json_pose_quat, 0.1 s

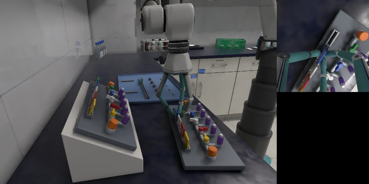R 553 -147 41, -1 5 -100, -70 71 4, 10, tips 0 -13 198, 8 7 199, -9 7 198. Base. Camera 985 122 326, -64 -67 -38, -72 70 -2
{"arm": {"position": [0.553, -0.147, 0.041], "rotation": [0.004, -0.380, 0.924, 0.025], "gripper": 0.010, "thumb": [0.000, -0.013, 0.198], "index": [0.008, 0.007, 0.199], "middle": [-0.009, 0.007, 0.198]}, "base": [0.000, 0.000, 0.000]}

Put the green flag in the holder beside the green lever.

{"arm": {"position": [0.553, -0.146, 0.042], "gripper": 0.023, "thumb": [0.000, -0.018, 0.200], "index": [0.015, 0.009, 0.200], "middle": [-0.014, 0.009, 0.199]}}
